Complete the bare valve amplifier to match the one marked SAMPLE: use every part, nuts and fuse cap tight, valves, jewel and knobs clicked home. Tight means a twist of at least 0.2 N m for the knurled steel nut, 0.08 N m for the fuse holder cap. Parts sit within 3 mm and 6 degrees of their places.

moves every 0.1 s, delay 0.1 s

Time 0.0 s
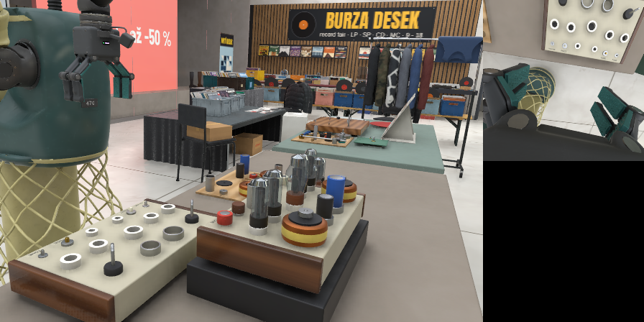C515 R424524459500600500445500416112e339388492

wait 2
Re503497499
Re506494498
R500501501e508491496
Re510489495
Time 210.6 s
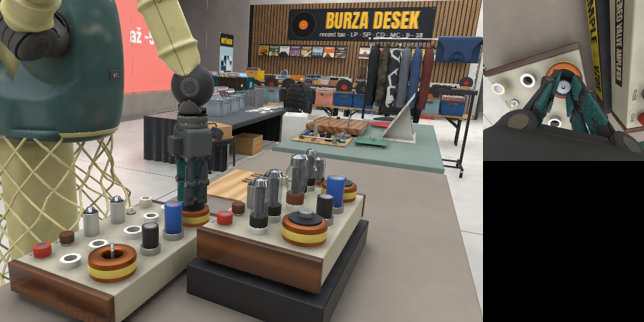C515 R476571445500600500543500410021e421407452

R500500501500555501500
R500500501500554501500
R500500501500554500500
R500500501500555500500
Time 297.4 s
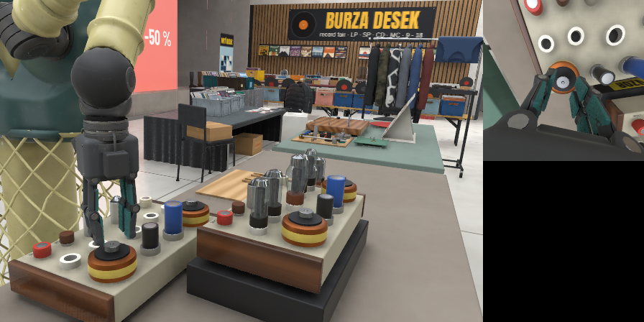C515 R450565391500600500583500556036e451421474

R506459509500492500504
R514463520500482500500
R522472530500472501500
R526483535500466501500
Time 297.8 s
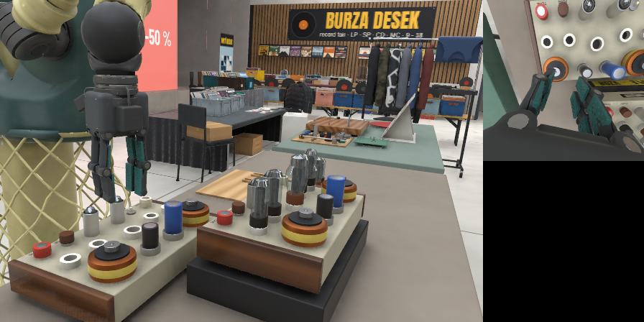C515 R454549397501600500570500572040e448411483

R527493535500465500500
R526499535501466500500
R526500536501466500500
R527499537500465500500
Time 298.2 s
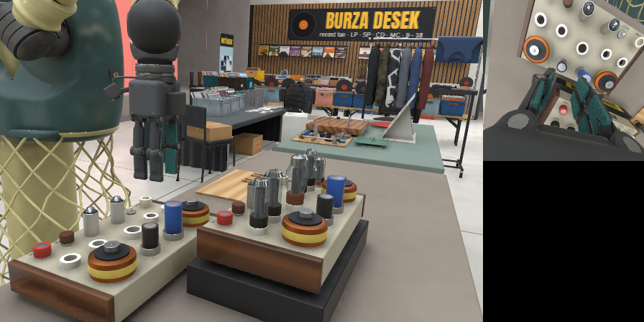C515 R466547412500600500525500597040e445403492

R526499537500465500500
R525499537501466500500
R525500536501466500500
R526500536500465500500
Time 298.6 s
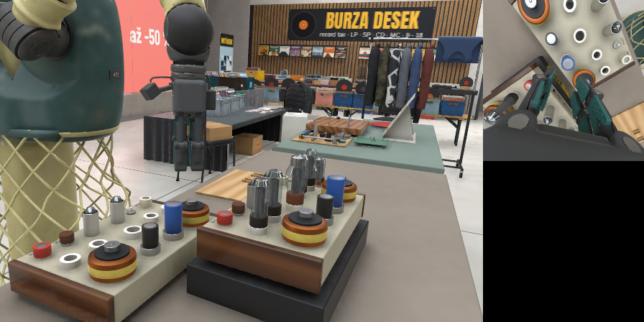C515 R477546427500600500474500596040e442398497

R526500536500466500504
R526500537501466500500
R526499536501466500500
R526500535501466499500
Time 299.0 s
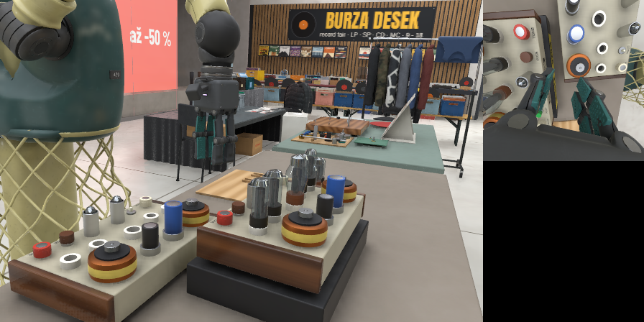C515 R489547443499600500429500570044e441396501

R526500536501466499500
R526500536500466500500
R526500535500466500500
R526501536501466500500
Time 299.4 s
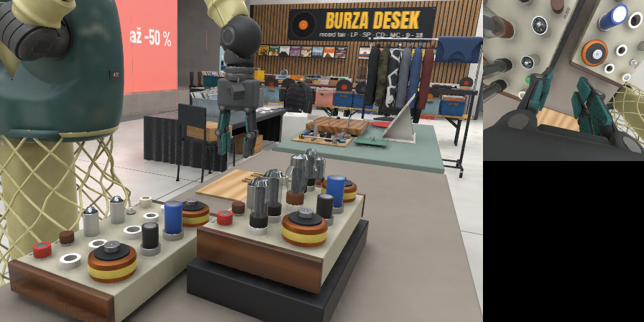C515 R501547458500600499403500526044e441395503

R526500535501466500500
R526500536500465499500
R526500537500465499500
R526499537500466500500
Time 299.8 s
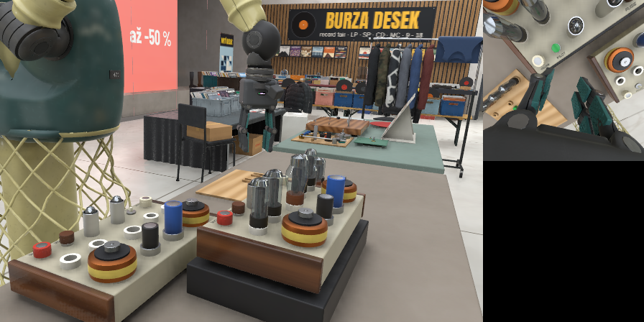C515 R513547473500600499403500474044e443396504

R525500535501466500505
R525500536501465500500
R525500535500466500500
R526500536500466500496
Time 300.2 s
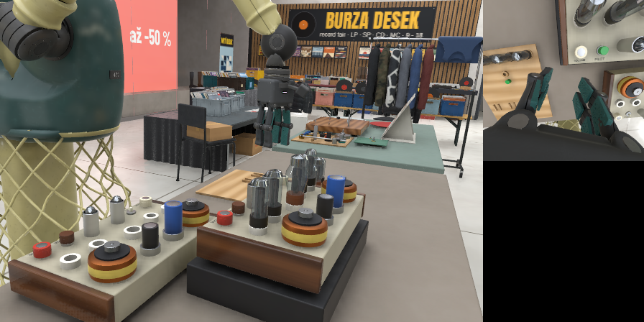C515 R524547488500600500429499430049e445399504

R527500537501466499500
R526501536501466500500
R526500535500465500500e511515494
R526501537500465499500e512517495
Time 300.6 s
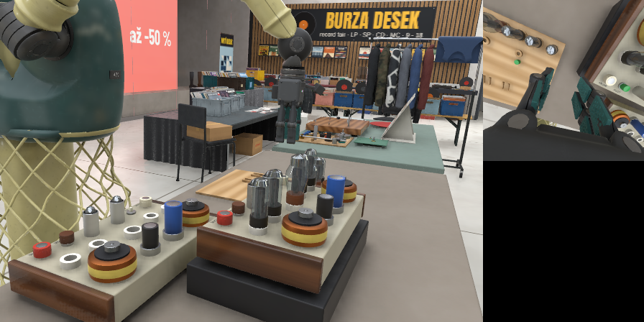C515 R536547503499600500473499404046e450404504

R527500537501466499500
R526500537501466500500
R526500535500466500500
R525503536500466500500
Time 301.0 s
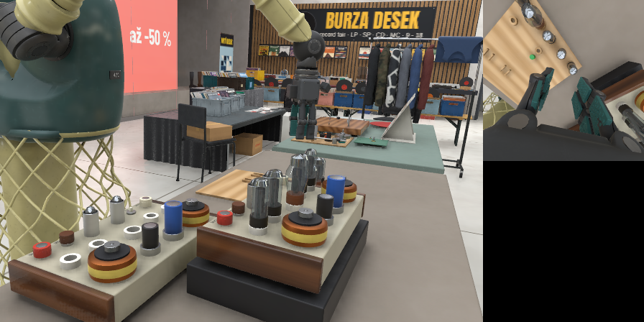C515 R548547518499600500524500403046e455412503

R525507537501466499500
R524516535501468499500
R521525529500472500500
R514533520500481500500
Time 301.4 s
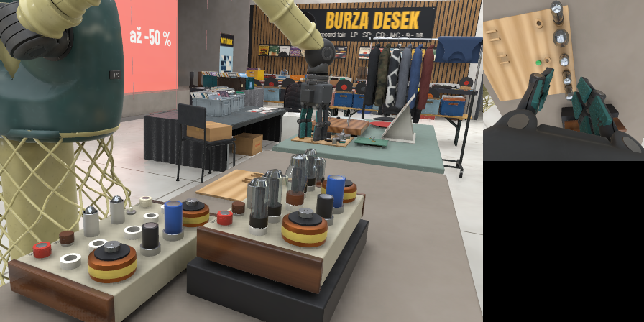C515 R558552533499600500567500426046e463423504

R507535511501490499500
R502531503
R500525500500500499500
R500518500
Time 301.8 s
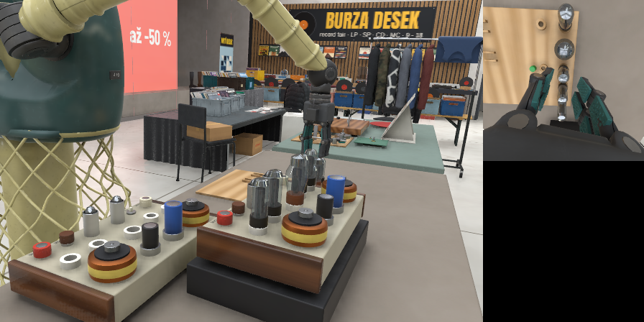C515 R562566537500600500577500436046e470435506

R500512501
hold
R499501499
hold
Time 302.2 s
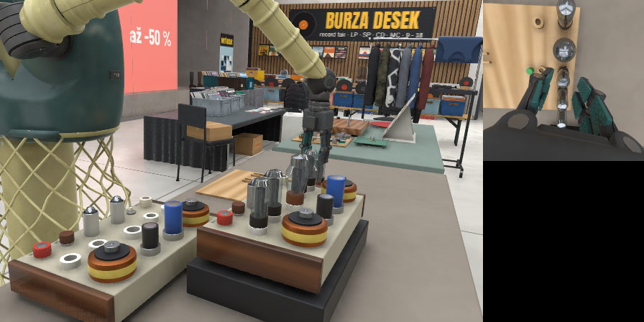C515 R562570537500600500577500436046e471439507

hold
R500505500
R499511500
R499516500
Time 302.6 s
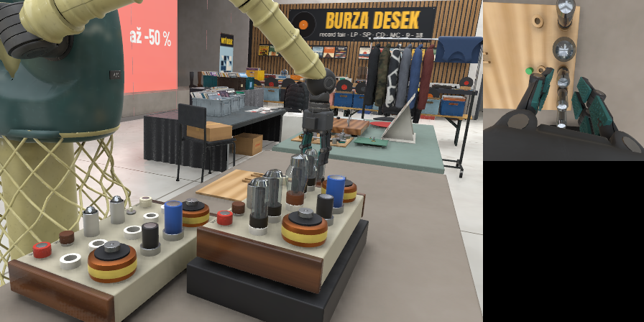C515 R562571537500600500577500436046e471439507

R499518499
R500517499
R500515500
R500513500
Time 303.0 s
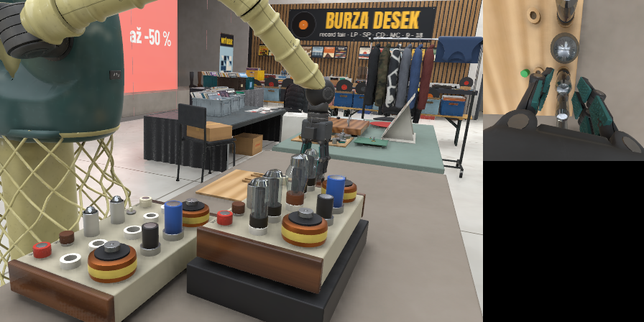C515 R561579536500600500577500436046e473444508

R499511500
R499507500e502506497
R500504501
R500502500
